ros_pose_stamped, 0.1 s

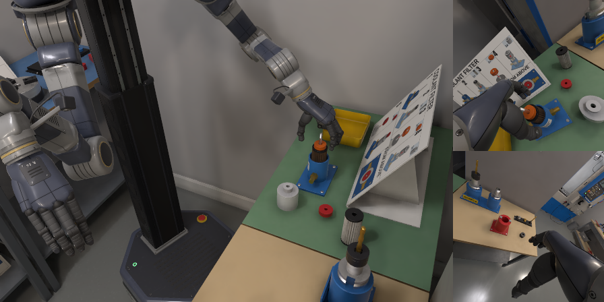R 443 -392 330, 0 0 -100, 100 0 0, 96, tips 15 -12 123, 21 106 124, 4 106 125, -13 107 122, -28 104 102. L 467 270 154, 0 0 -100, -93 -37 0, 73, tips 15 -3 124, 24 -91 125, 6 -91 125, -10 -41 65, -21 -40 58. Base. Camera 992 -455 838, -62 47 -63, 65 76 -7
right_pose: {position: {x: 0.4426, y: -0.3924, z: 0.3295}, orientation: {x: -0.707, y: -0.707, z: 0.000, w: 0.001}}
right_gripper: {position: 0.0960}
right_thumb: {thumb_x: 0.0150, thumb_y: -0.0119, thumb_z: 0.1231}
right_index: {index_x: 0.0211, index_y: 0.1056, index_z: 0.1242}
right_middle: {middle_x: 0.0040, middle_y: 0.1062, middle_z: 0.1253}
right_ring: {ring_x: -0.0125, ring_y: 0.1067, ring_z: 0.1216}
right_little: {little_x: -0.0281, little_y: 0.1044, little_z: 0.1022}
left_pose: {position: {x: 0.4670, y: 0.2702, z: 0.1535}, orientation: {x: 0.826, y: -0.563, z: 0.002, w: 0.002}}
left_gripper: {position: 0.0732}
left_thumb: {thumb_x: 0.0149, thumb_y: -0.0026, thumb_z: 0.1243}
left_index: {index_x: 0.0239, index_y: -0.0908, index_z: 0.1252}
left_middle: {middle_x: 0.0065, middle_y: -0.0909, middle_z: 0.1254}
left_ring: {ring_x: -0.0099, ring_y: -0.0411, ring_z: 0.0654}
left_little: {little_x: -0.0213, little_y: -0.0398, little_z: 0.0585}
base: {forward: 0.0000, left: 0.0000, turn_left: 0.000}

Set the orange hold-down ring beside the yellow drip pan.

right_pose: {position: {x: 0.4427, y: -0.3925, z: 0.3295}, orientation: {x: -0.707, y: -0.707, z: 0.000, w: 0.002}}
left_pose: {position: {x: 0.4669, y: 0.2859, z: 0.1515}, orientation: {x: 0.826, y: -0.564, z: 0.001, w: 0.002}}
left_gripper: {position: 0.0730}
left_thumb: {thumb_x: 0.0155, thumb_y: -0.0023, thumb_z: 0.1244}
left_index: {index_x: 0.0240, index_y: -0.0915, index_z: 0.1252}
left_middle: {middle_x: 0.0064, middle_y: -0.0911, middle_z: 0.1254}
left_ring: {ring_x: -0.0099, ring_y: -0.0402, ring_z: 0.0658}
left_little: {little_x: -0.0214, little_y: -0.0388, little_z: 0.0593}
base: {forward: 0.0000, left: -0.0001, turn_left: 0.000}
